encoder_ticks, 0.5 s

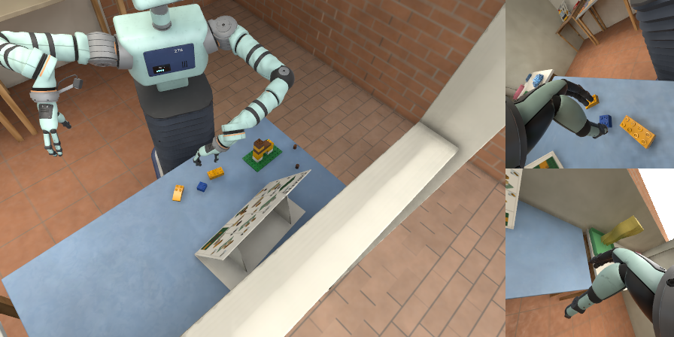R joints 148 106 -115 118 -123 97 -152, 449 -380 404, 0 0 -100, 94 -34 0, 81, tips 13 -10 103, 18 89 104, 3 89 105. L joints 82 46 -75 94 127 -62 -29, 469 25 131, -1 0 -100, 18 98 0, 48, tips 12 -9 105, 18 -69 105, 4 -69 105. Torso joints 222. Camera 1169 -124 1156, -50 24 -83, 36 93 6
3731,3249,744,3387,647,3155,320,81,13,-10,103,18,89,104,3,89,105,2979,2576,1190,3117,3488,1339,1715,48,12,-9,105,18,-69,105,4,-69,105,222

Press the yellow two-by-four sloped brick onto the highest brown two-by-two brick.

3735,3250,747,3387,647,3160,316,81,13,-10,103,18,89,104,3,89,105,3001,2333,1188,2857,3547,1246,1569,48,13,-8,105,18,-69,105,4,-69,105,220
